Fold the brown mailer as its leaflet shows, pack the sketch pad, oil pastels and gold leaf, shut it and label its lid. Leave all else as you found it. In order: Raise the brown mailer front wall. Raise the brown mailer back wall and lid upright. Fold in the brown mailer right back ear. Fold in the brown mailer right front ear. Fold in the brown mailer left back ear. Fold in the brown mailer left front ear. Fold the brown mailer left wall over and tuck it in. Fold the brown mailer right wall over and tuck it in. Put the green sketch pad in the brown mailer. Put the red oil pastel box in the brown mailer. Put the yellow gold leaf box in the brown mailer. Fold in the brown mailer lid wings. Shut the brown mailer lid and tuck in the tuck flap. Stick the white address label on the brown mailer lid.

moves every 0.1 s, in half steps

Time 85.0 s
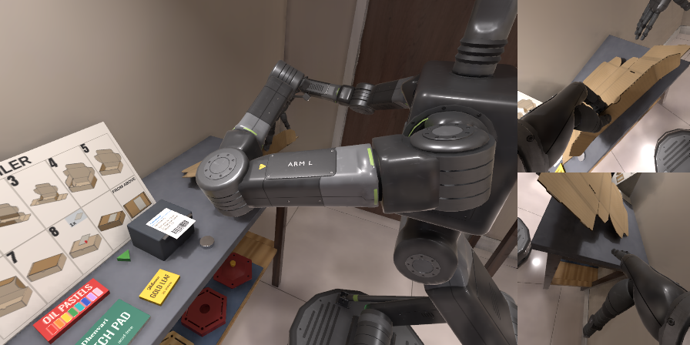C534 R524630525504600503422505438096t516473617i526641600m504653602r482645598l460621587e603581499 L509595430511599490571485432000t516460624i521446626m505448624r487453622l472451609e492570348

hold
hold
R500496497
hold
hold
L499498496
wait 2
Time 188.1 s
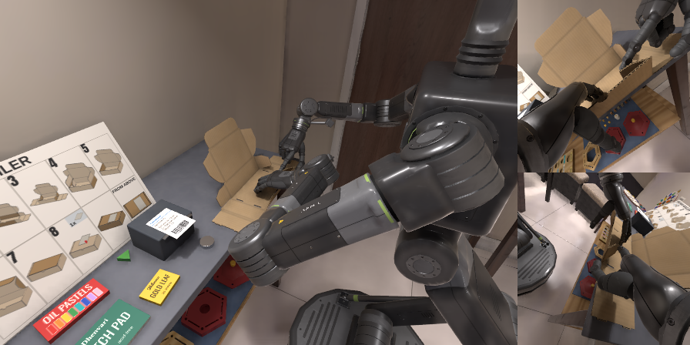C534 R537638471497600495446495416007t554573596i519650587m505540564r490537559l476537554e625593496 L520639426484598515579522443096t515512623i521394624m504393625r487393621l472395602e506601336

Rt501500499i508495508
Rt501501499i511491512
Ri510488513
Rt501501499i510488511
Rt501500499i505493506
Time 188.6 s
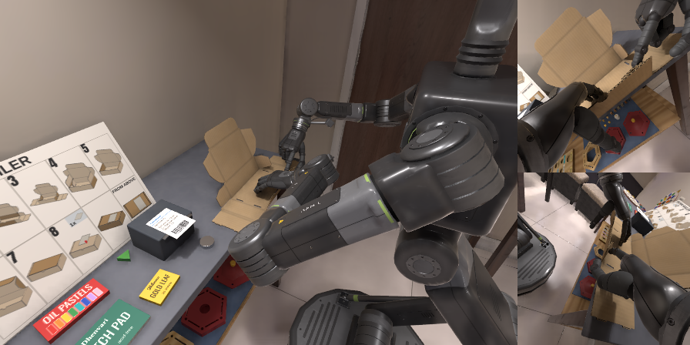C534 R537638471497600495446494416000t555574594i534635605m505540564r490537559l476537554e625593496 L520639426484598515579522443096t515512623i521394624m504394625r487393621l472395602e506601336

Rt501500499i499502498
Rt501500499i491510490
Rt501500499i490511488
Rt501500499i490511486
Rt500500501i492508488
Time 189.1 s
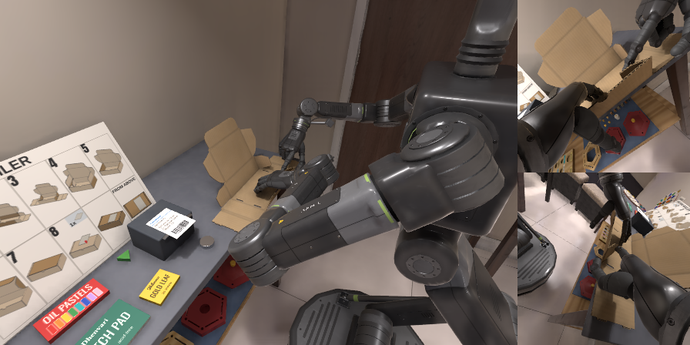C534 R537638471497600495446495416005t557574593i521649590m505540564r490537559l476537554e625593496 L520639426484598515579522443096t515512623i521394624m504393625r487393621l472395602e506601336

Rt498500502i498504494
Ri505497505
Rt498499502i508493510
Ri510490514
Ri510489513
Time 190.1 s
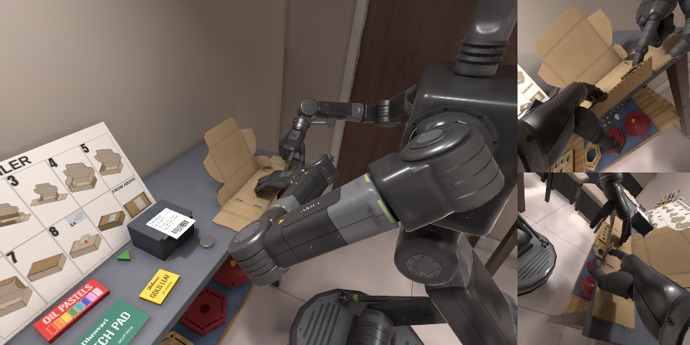C534 R537638471497600495446494416000t555574595i530635606m505540564r490537559l476537554e625593496 L520639426484598515579522443096t515512623i521394624m504394626r487393621l472395602e506601336

Rt501501499i490511489
Rt501500499i491510488
Rt501500499i496508489 Lm500505501
Rt501500499i504504494
Rt501500499i508503497
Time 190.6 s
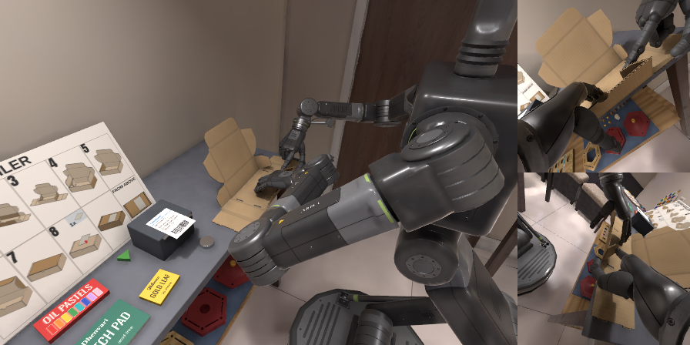C534 R537638471497600495446495416004t556574593i521646593m505540564r490537559l476537554e625593496 L520639426484598515579522443096t515512623i521394624m504394626r487393621l472395602e506601336

Rt500500501i512504495
Rt498500502i512503494
Ri512502494 Lm500505500
Rt498499501i508502494
Rt499499501i501504494
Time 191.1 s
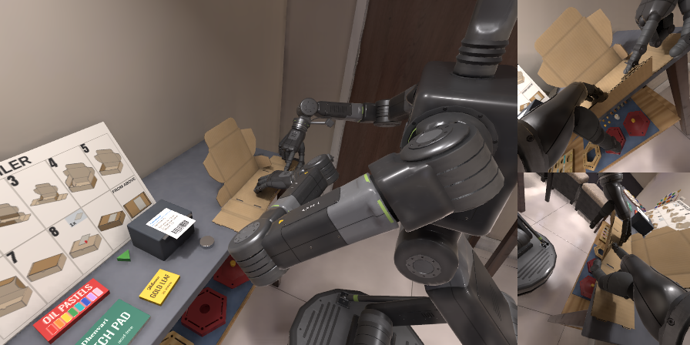C534 R537638471497600495446495416005t554574595i536648589m505540564r490537559l476537554e625593496 L520639426484598515579522443096t515512623i521394624m504394625r487393621l472395602e506601336

Ri492504494
Ri489503496
Rt500500499i488500500
Rt501500499i489498502
Rt501501499i495497504
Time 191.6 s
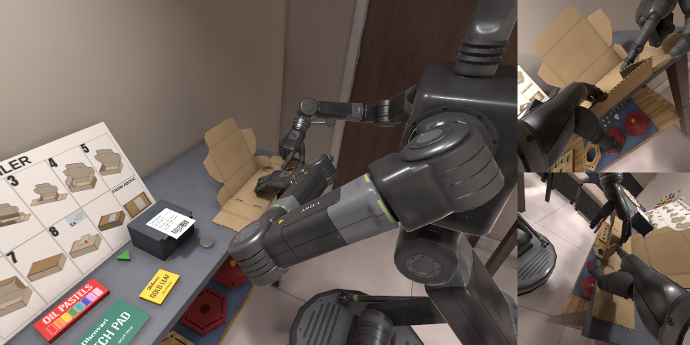C534 R537638471497600495446495416005t554573595i518648591m505540564r490537559l476537554e625593496 L520639426485598515579522443096t515512623i521394624m504394625r487393621l472395602e506601336

Ri504498503 Lm500505502
Rt501501499i508500501
Rt501500499i512503496
Rt501500499i512503495
R500498500t501500499i512503494
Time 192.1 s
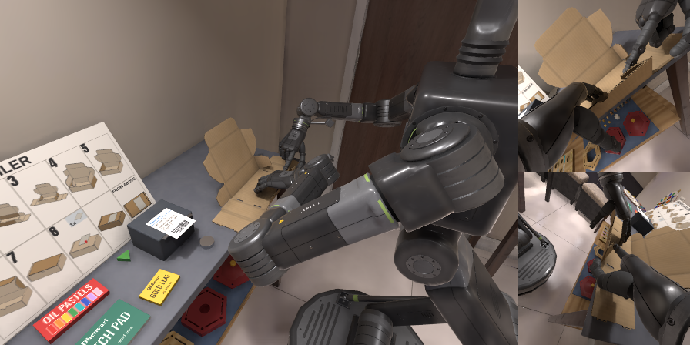C534 R537638471497600495446495416005t556574594i532648590m505540564r490537559l476537554e625593496 L520639426484598515579522443096t515512623i521394624m504394625r487393621l472395602e506601336

R498496504t501500499i508502495
R495494511t501500499i500501497
R493492517t500500501i490500500
R492492523t498500502i488500501
R494490526502498499500i489500500
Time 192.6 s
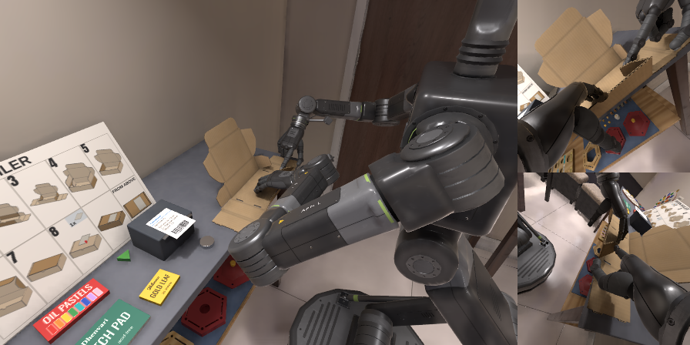C534 R536637475497600495446494416005t556574594i525648592m505540564r490537559l476537554e624593496 L520639426484598515579522443096t515512623i521394624m504394625r487393621l472395602e506601336

R498488528506498498500t498499502i498499501
R501486529508498497500i503499501
R504484529506498495500i505500500
R503480528508498494500
R498474524508498494500t500500499
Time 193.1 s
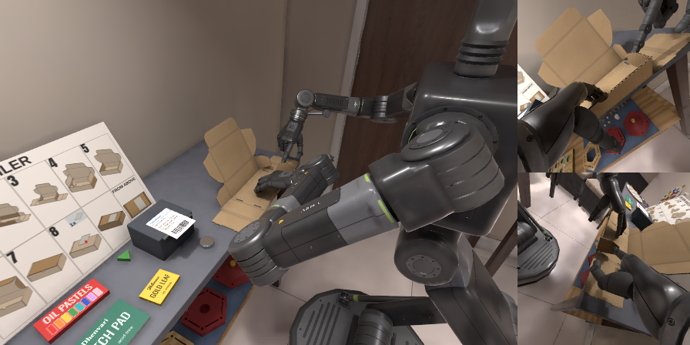C534 R536633482500600501447501415004t554573596i527645596m505540564r490537559l476537554e622590498 L520639426484598515579522443096t515512623i521394624m504394625r487393621l472395602e506601336

R492470520511498495500 Lm500505501
R489466518511496495500t501501499
R491470514508498494500
R493476507506498495500t501501499 L500504497
R494480499508500494500t501500499 L499496496
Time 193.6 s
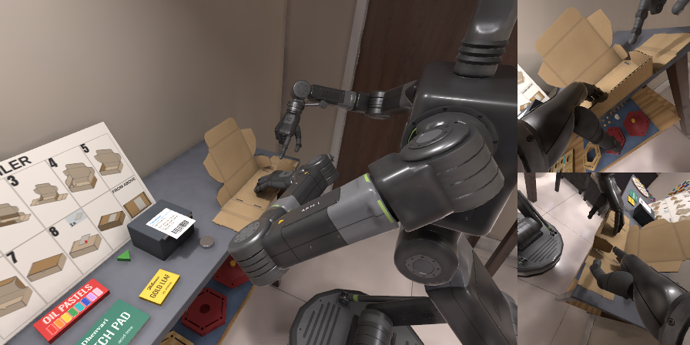C534 R535627486504600507449509414003t555574594i527645596m505540564r490537559l476537554e618587499 L520639426484598515579522443096t515512623i521394624m504394625r487393621l472395602e506601336

R492476489511498495500t501500499 L499484496
R488470479514498492500t501500499 L496470495e488484504
R483462473517498490500t501500499 L495456494m500499499
R482460471521498488500t500500501 L494448492499504498500m500496499
R480464470521498488500t498500502 L495446486496508498500
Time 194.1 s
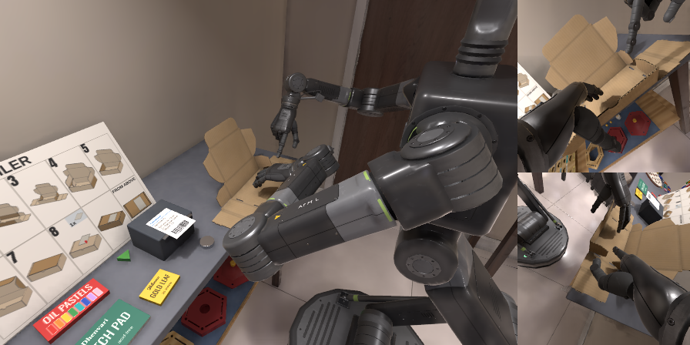C534 R532620482512597520451524416003t557574594i527645595m505540564r490537559l476537554e610584500 L519631425486598514579520442096t515512623i521394624m504395625r487393621l472395602e504598337

R480474465519500489500 L490442480494512495500
R478484459517500490500t498499501 L487442475491516494500m500499500e469456478
R476492453517502490500t499499501 L484442472490520493500
R474492450517502490500 L486446473488522494500
R474492450516502491500 L483456473490520493500
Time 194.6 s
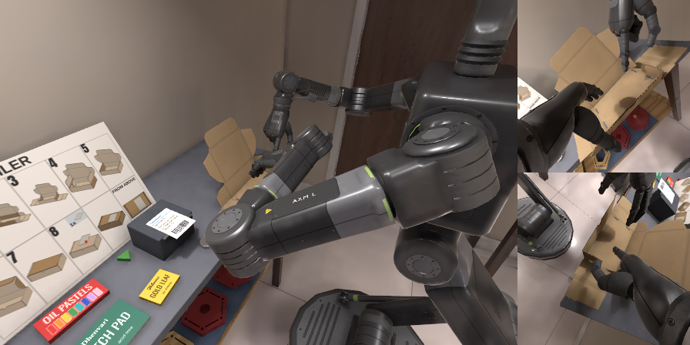C534 R526617473520592534453540421004t554573596i527645595m505540564r490537559l476537554e598583497 L516618420493599508570511430096t515512623i521394624m504394625r487393621l472395602e497588332

R476494453516500491500t500500499 L480466472491520494500
R481502457514502492500t501500499 L479476471491522494500
R483512460513502493500t501501499 L479480471491522494500
R487520465511502495500i500501499 L479482471491522494500
R487526468511502495500t501501499 L478480474491522494500
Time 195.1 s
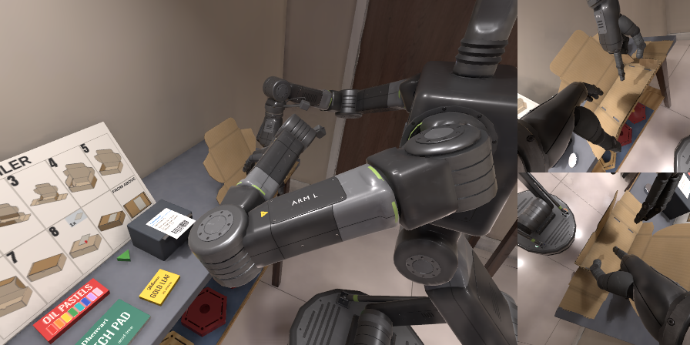C534 R522619464526586543455550426004t555574595i527645595m505540564r490537559l476537554e587584492 L511613413498600501557502418096t515512623i521394624m504394625r487393621l472395602e494580322

R487528472508502494500t501500499 L477480472491522494500
R490532475506502495500t501500499 L477478472491522494500
R493538483t501500499i500499500 L477480472491520494500
R497542490t501500499 L477480475491520494500
R500536497t501500499i500498502 L480482480494518495500
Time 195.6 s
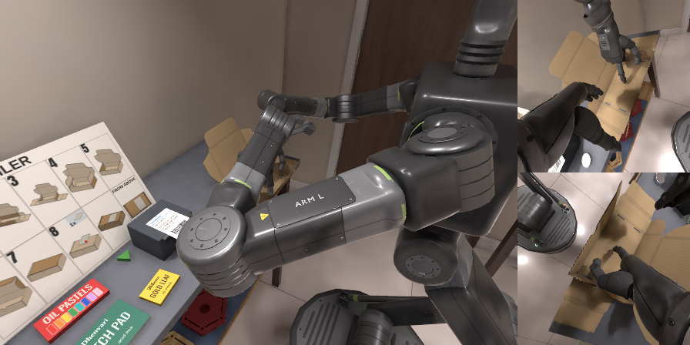C534 R520628460529584546456554429003t557574593i527645595m505540564r490537559l476537554e583587487 L506609406503600494542493410096t515512623i521394624m504394625r487393621l472395602e493573313

R503526500t500500501 L487488485495514496500e498478480
Rt498500502 L494492492
hold
R503504500502500499500t498499502i499499502
Ri499498503
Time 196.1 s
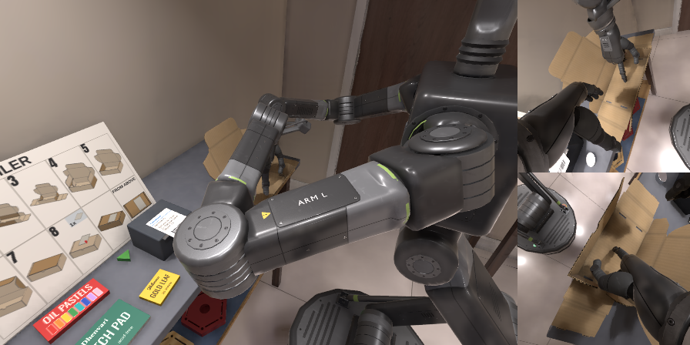C534 R520630460528585545455553428003t555574596i527644596m505540564r490537559l476537554e584588487 L504608405503600492538491408096t515512623i521394624m504394625r487393621l472395602e492570310

Ri499497503
Ri499499501
Ri500500499
Rt501500499i500499500 L503500500
Rt501501499
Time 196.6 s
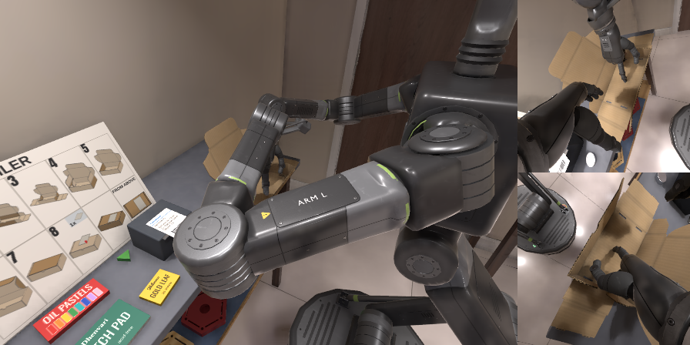C534 R520630460528585545455553428004t555573596i527644596m505540564r490537559l476537554e584588487 L504608405503600492538491408096t515512623i521394624m504394625r487393621l472395602e492571311

hold
Rt501501499i499498503 L503498500
Ri499496506
Rt501500499
Rt501500499i499496506
Rt501500499
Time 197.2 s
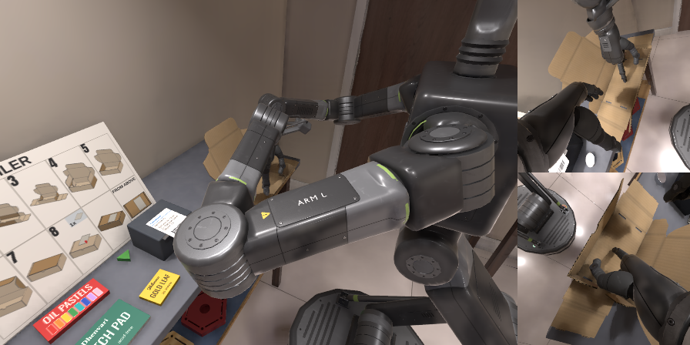C534 R520630460528585545455553428002t556574594i527643598m505540564r490537559l476537554e584588487 L505608405503600492538491408096t515512623i521394624m504394625r487393621l472395602e492571311

Rt501500499i499498502 Lt516487501i501489495m500510500r500508501l500507504
Rt500500501i500504494 Lt519478502i502487494m500516501r500516503l498512506
Rt498500502 Lt517466502i503490495m499516501r498516502l496514506
Lt511466497i503490494m499516499r497516501l497514505
Rt498499501i501504494 Lt508462491i502490494m500516498r498516500l498515504
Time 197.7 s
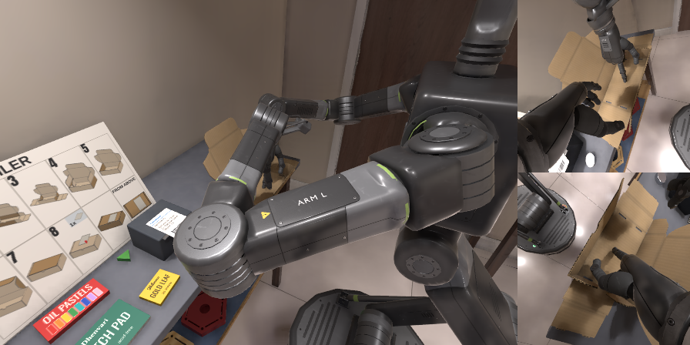C534 R520630460528585545455553428003t556574595i527644597m505540564r490537559l476537554e584588487 L505608405503600492538491408066t537478625i524379617m503414626r485412624l468411609e492571311

Rt499499501i501504494 Lt505464486i501490493m501515497r500516499l499515503
R502502499i501504494 Lt501467483i501493494m501515496r501515498l501515502
Rt500500499i501504494 Lt500474485i501494495m501514495r502515497l503514500
Rt500500499i500504494 Lt500485490i501491492m501514494r502515496l504513499
Rt501500499i500504494 Li501491492m500513493r502514495l505513498
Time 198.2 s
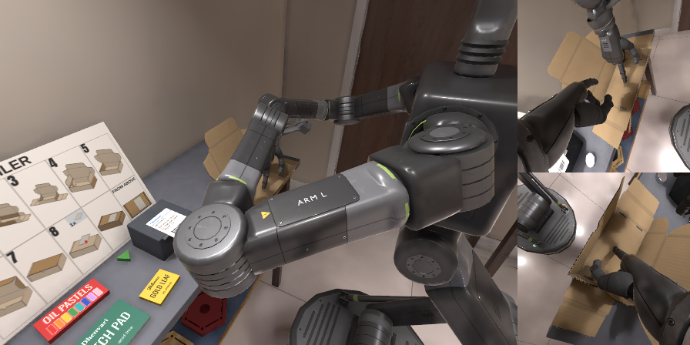C534 R520630460528585545455553428004t555574595i527646594m505540564r490537559l476537554e584588487 L505608405503600492538491408012t542429604i526365606m505439619r487438620l471435612e492571311

Rt501501499i500504494 Lt506498496i501493493m500512493r502514494l505513497
Ri500504494 Lt516498492i500495494m500512492r502513493l505512496
Rt501501499i500504494 Lt516497491i500496495m500511491r502512492l505512495
Rt501500499i500504494 Lt514496489i500496494m501510490r502512491l504512495
Rt501500499i500501497 Lt512496488m500509490r501511491l505511494
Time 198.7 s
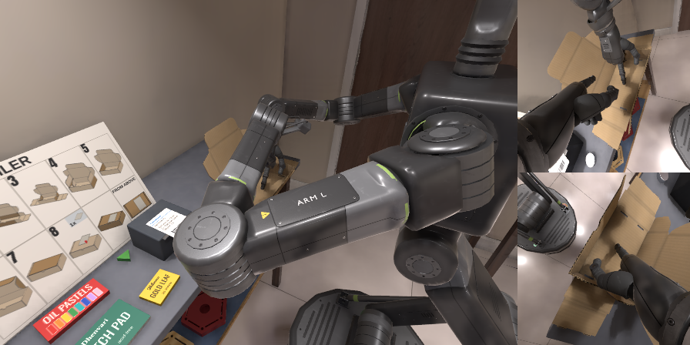C534 R520631460529584546456554428006t556575594i527651587m505540564r490537559l476537554e584588487 L505608405503600492538491408002t560425592i526357598m505458605r490460608l475455607e492571311

Rt501500499i500499502 L495498496497504500500i501496495m500508490r501510490l507510494
Rt500500501i500497505 L486500491496508498500t503498494m500507489r501509489l507509493
Rt498499502i500496506 L471502484493512497500t501499498m500507489r501508489l508505495
Ri500494508 L459506478490518497500i500501500m500506489r501507489l506499498
Rt498499502i500493509 L452510475489522498500i500501501m500504490r501505490l506499498
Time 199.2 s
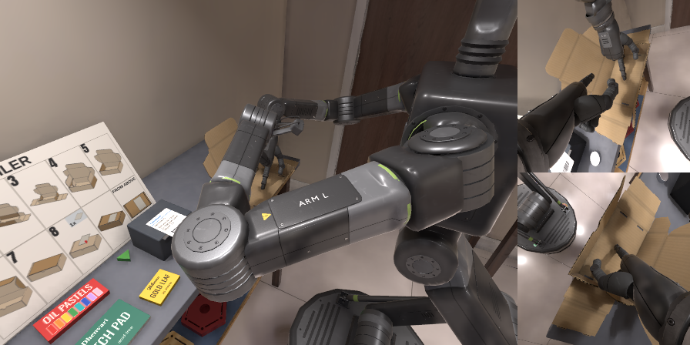C534 R520630460529584546456554428005t555574595i527648591m505540564r490537559l476537554e583588487 L500609402504599487531487406000t567421583i527354594m505470587r492475591l480468598e492569308

Ri500492510 L451512474489524498500t499501502i500502502m500501492r501502492l505500497
Ri499490511 L452512475489522498500m500499495r500500494l505500497
Ri499489511 L452510475486522498500m500498496r500500495l504500497
Ri498491509 L454510477486522498500t498501502m500498496r500499495l504500497
Rt501500499i498492507 L453510480486524498500t498501502m500498496r500499495l504500496
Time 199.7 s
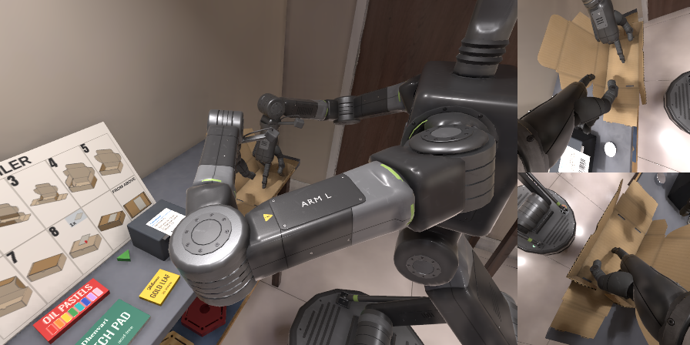C534 R519630459528585545455553428002t554573596i527641599m505540564r490537559l476537554e584588487 L488612396503597477512477404000t566422586i527356596m505470577r492476580l482469594e492567307

Ri498495505 L454512484489524498500t498501502m500498496r500499495l504501496
Ri498498503 L454512491490524500500t498501502m500498496r499499495l504501496
Rt501501499i498501500 L455512496491524501500t498501502m500498496r499499495l504501496
Ri499502498 L454512498491524501500t498501502m500497496r499498496l504500496
Rt501501499i499503496 L453512497491524501500m500497497r500498496l504500496
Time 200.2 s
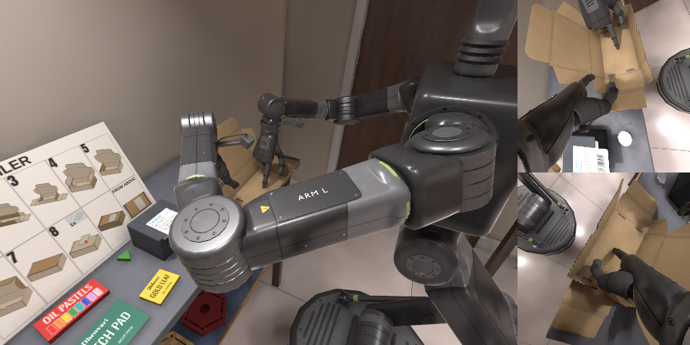C534 R520630460528585545455553428002t556574594i526643598m505540564r490537559l476537554e584588487 L476615393498595469493468405000t562424589i527356596m505466570r492473572l483471589e491567311

Rt501500499i499504494 L454514498492524503500t498501502m500497497r500498496l504500496
Rt501500499i500504494 L454512498492524503500t498501502m500497497r500498496l504500495
Rt501500499 L456512500494524502500t498501502m500497497r499498496l504500495
Rt500500501i501500500 L455516506494522502500t498501502m500497497r499498496l503500495
Rt498500502i501496505 L457524512494520502500r499497496l503500495
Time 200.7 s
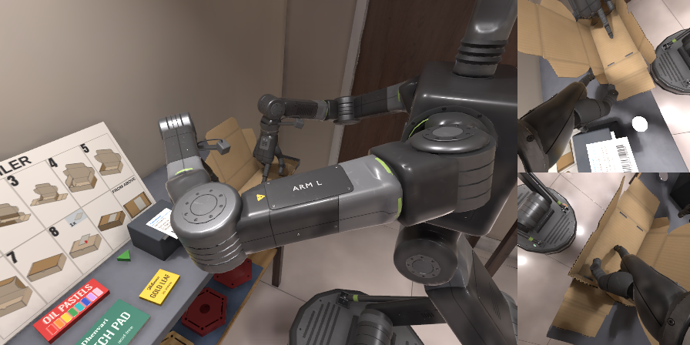C534 R520630460529584545456554428004t557574593i527647592m505540564r490537559l476537554e584588487 L465619393491593464475463410002t559425592i527356596m505461565r491469566l484471583e490567319

Ri501493509 L466532515496514501500t498500501r499497497l503500495
Rt498499502 L479538512498510501500r499497497l503500495e500508530
Ri501494508 L495538506r499497497l502500495
Ri500492509 L502528503r500497497l502500495
L506516501t499500501r500497498l502500495
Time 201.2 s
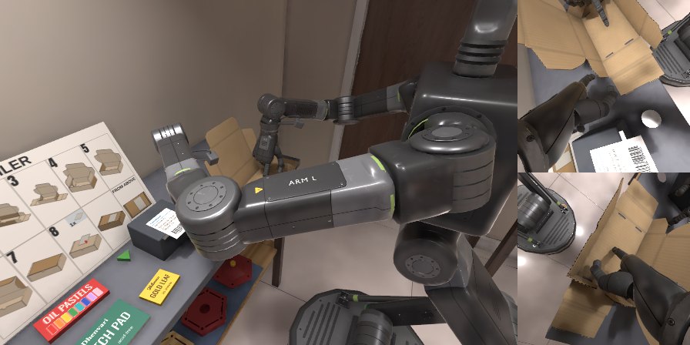C534 R519630460528585545455553428003t554573596i527643597m505540564r490537559l476537554e584588487 L460627395487592463469461413002t557425593i527356596m505460564r490464560l484472576e490569325

Rt500500499i500498502 Lt498501502l501500495
Rt501500499i500502497 L503500500l500500496
Ri500504494 Lt498501502l500500496
Rt501501499i499504494 Ll500499496
Ri499502497 L503498498t499500500
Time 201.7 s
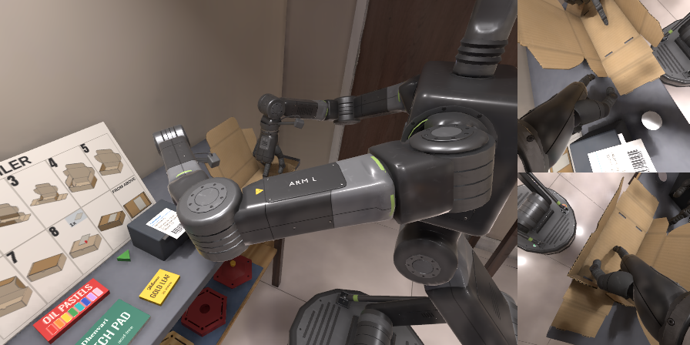C534 R520630460529585545455553428004t555574595i527646594m505540564r490537559l476537554e584588487 L460628396487592463469461413003t554426596i527356596m505460564r490462559l483472569e490570325

Rt501501499i499499501 L506500495l500499497
Rt501500499i499496506 L513502493500498500500l500498497
Rt501500499i499495507 L519506492502498499500t501500499l500498497
Rt501500499i500495507 L523506491504496499500l500498497
Rt500500501i500492509 L525504487508494497500t501500499l500498496
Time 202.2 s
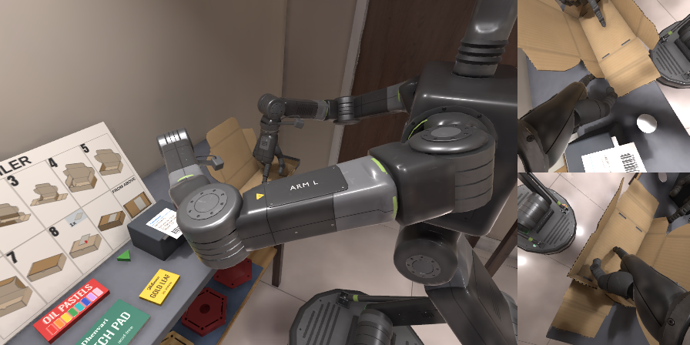C534 R520630460528585545455553428003t557574593i526645596m505540564r490537559l476537554e584588487 L463629394488593464470462412003t555426595i527356596m505460564r490462559l482469564e491571322

Rt498499502i500492509 L527500486510492497500t501500499i500501501
Ri501496504 L529498486509492496500l500498497
Rt498499501i501500499 L531498488510492497500t501499499i500501502l500498497
Ri501503495 L532498489510490497500l500498497
Rt499500500 L535500490512490496500t501499499i501500501l500498497
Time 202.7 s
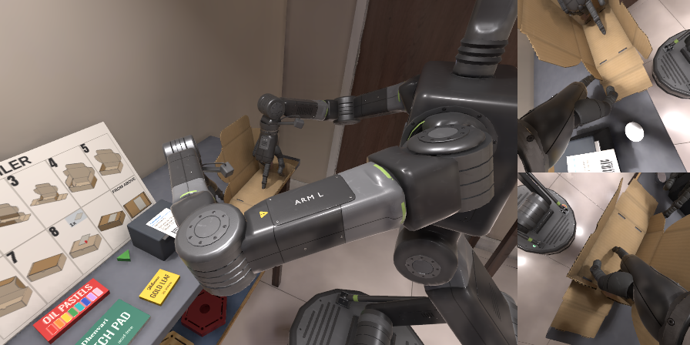C534 R519630460528585545455553428004t554573596i528644595m505540564r490537559l476537554e584588487 L469630391492596471476470408002t556425593i526357598m505460564r490462559l481466559e493573312

Ri499501498 L535500494514490495500t500500501i502500499l499498497
Ri498499502 L535502497515490497500t498501502i503496494l499498497
Rt501500499i497496506 L533504501513490498500t498501502i504496494l499498498
Ri496496506 L535506504513490498500t498501502l500498498
Ri496495506 L533504508515490497500
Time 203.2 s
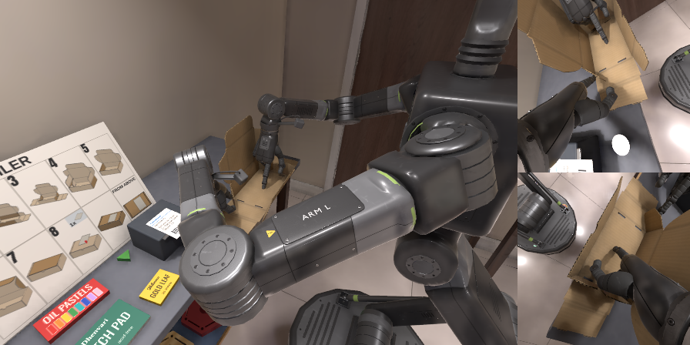C534 R520630460528585545456553428004t554574595i527645596m505540564r490537559l476537554e584588487 L477631391497598481484481403002t555426595i528358599m505460564r490462559l479463555e496575304

Rt501501499i496494507 L533504511515488497500i502496494
Ri497494507 L529504513513488498500i501496494
Rt501501499i498494506 L529508516513488498500t501500499i500495494e508506484
Rt501500499i500499501 L527508517514488499500i498495494
Rt501500500i502504495 L526508518514486499500i498496494
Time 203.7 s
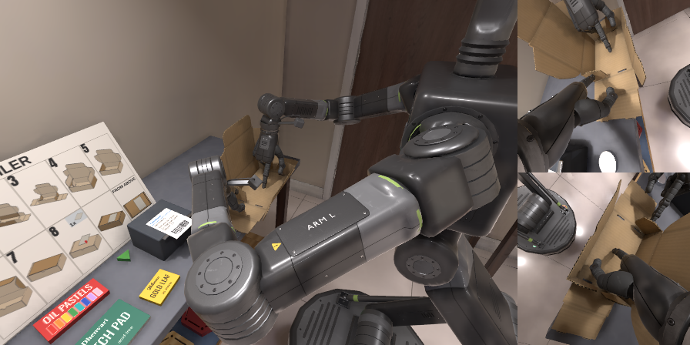C534 R519630459528585545456553428001t556575593i525642599m505540564r490537559l476537554e584588487 L484633395500600493493493401004t555426595i527355595m505460564r490462559l479463554e498577299

Rt501500500i503504494 L524508520514486499500t501500499i499496494
Ri503504494 L521510522513486501500i501496494
Rt498499502i503503494 L516512523511488502500t501500499i502500499
Ri502501498 L513510525510488500500i503503504
Ri500499502 L510508525507490500500t501499499i504508509
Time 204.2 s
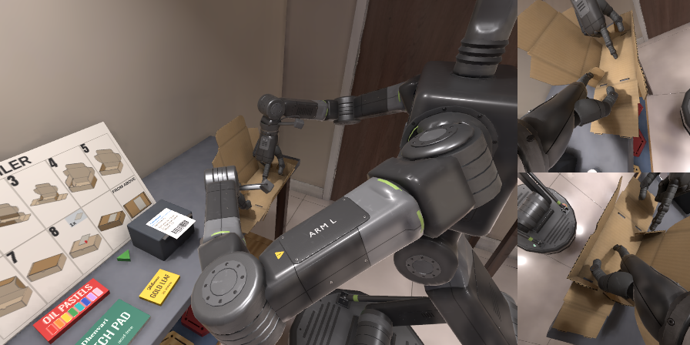C534 R520630460529584545455554428004t555574595i528646592m505540564r490537559l476537554e584588487 L488636400500600502504502400004t556426594i527354593m505460564r490462559l479463554e500581299

Rt499500501i498496506 L506508523507492500500i503509510
Ri497496506 L501508522506492501500t501499499i501509509
Ri496496506 L497508520t500500501i497504505
Ri496496506 L497506517501496502500t498501502i494499500
Rt501500499i497494507 L498506511500496500500i491494494
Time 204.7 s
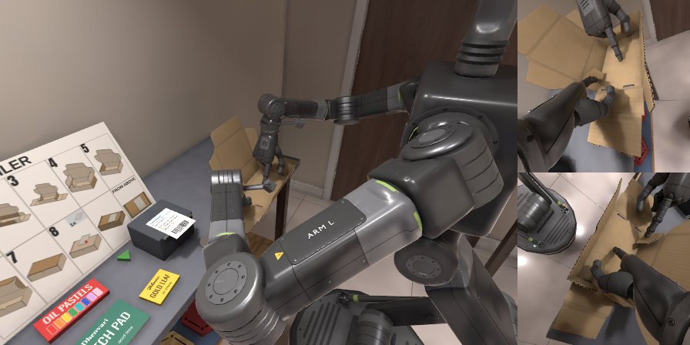C534 R520630460528585545456553428004t554574596i526644596m505540564r490537559l476537554e584588487 L488638405500600507510507401000t556425594i528363604m505460564r490462559l479463554e500584301

Ri498496504 Lt498501502i491489487
Rt501500499i500500499 L500500503i494490487
Ri503502497 Li500492489
Rt501500499i504501498 Li508497495
Ri505499500 Lt501500499i512502501
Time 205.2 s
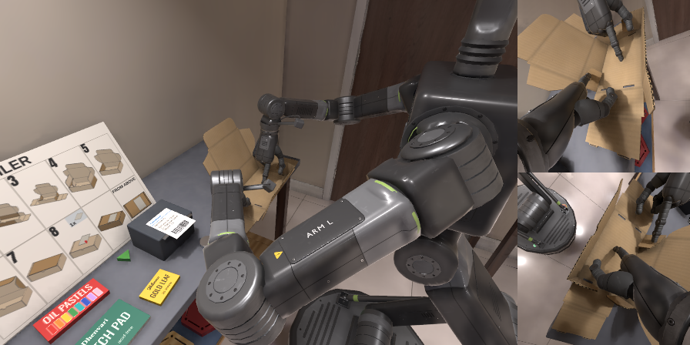C534 R520630460528585545455553428004t555574595i526645595m505540564r490537559l476537554e584588487 L488638406500600507511507401006t554426596i523350588m505460564r490462559l479463554e500584302

Rt501501499i504497503 Li511506507
Rt501501499i503496505 Li509510512
Ri502496506 Lt501500499i502506508
Rt500500501i501496506 Li494506507
Rt498499502i500495506 Li488503505
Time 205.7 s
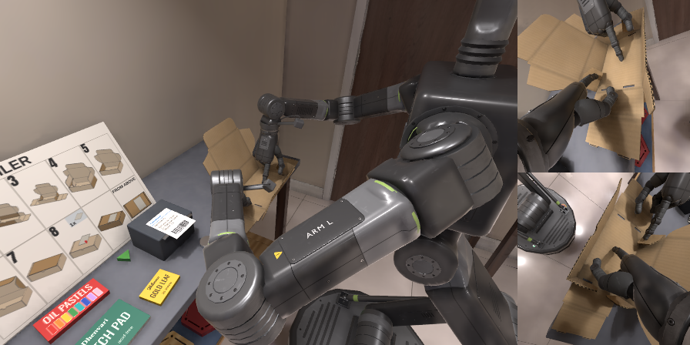C534 R519630460528585545455553428002t557575594i528644597m505540564r490537559l476537554e584588487 L488638406500600507511507401001t556426595i533360600m505460564r490462559l479463554e500584302

Ri499495506 Lt501499499i489500501
Ri499499501 Li489496495
Rt499500501i500502497 Li491495494
Ri500504494 Li496495494
Lt498501502i504495495
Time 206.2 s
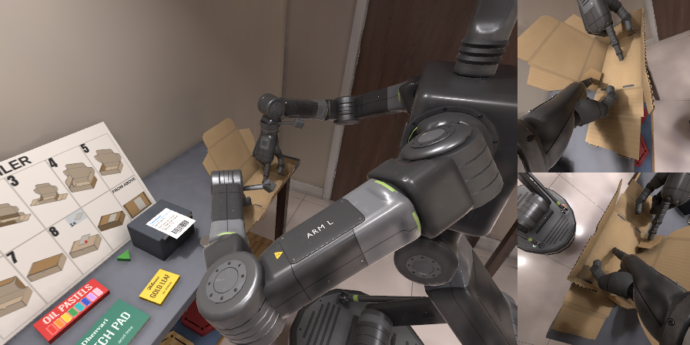C534 R519630460528585545455553428003t554574596i526644597m505540564r490537559l476537554e584588487 L488638406500600507511507401001t557425594i518358599m505460564r490462559l479463554e500584302

Rt501500499i501504494 Li512496495
Ri502504494 Li512496495
Ri502504494 Lt499501501i512497495
Rt501500499i502504494 Lt499500500i508497494
Ri502504494 Li501496494
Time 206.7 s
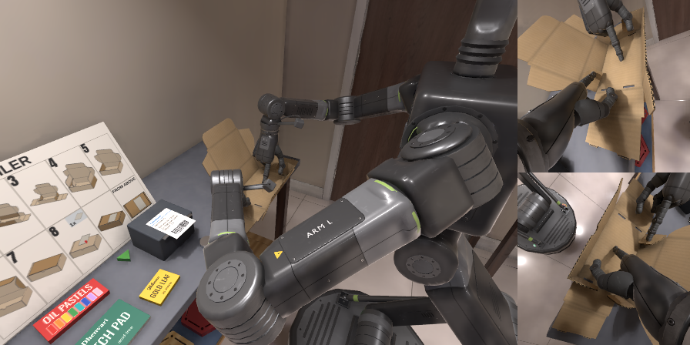C534 R520630460529585545455553428004t555574595i527646594m505540564r490537559l476537554e584588487 L488638406500600507511507401005t554427596i536354593m505460564r490462559l479463554e500584302

Rt501500499i502504494 Lt500500499i492495494
Ri501504494 L502496499t501500499i489495493
R502504499t501501499i500503494 L503492493498502501500i489497496
R502506499i499501498 L502488486497506500500i488499498
Rt500500501i498499501 L502482479496510501500t501500499i492502502
